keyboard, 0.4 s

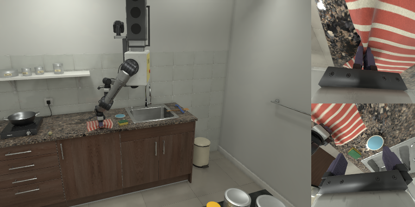R -505 632 2137, 0 100 0, 6 0 100, 94. L -551 865 1935, 0 100 0, -33 0 94, 7. Base. Camera 892, 0 31 95, 100 0 0

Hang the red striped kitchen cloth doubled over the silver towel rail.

L> a2 r84 w5 x1
